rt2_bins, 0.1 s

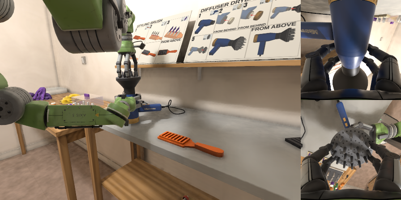R 543 168 243, 0 1 -100, -91 -40 0, 92, tips 19 -53 147, 18 55 146, -18 55 147, -18 -52 146. L 540 165 118, 83 56 0, -56 83 0, 68, tips 19 43 146, 18 -42 146, -18 -33 146, -18 35 146. Base. Camera -17 -416 293, 76 61 -22, 62 -78 -4

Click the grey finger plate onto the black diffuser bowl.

0 129 128 135 129 128 128 77 128 128 128 128 128 128 128 127 127 128 128 128 128 129 127 128 128 128 146 128 128 128 128 128 128 128 128 128 128 128 128 128 128 128
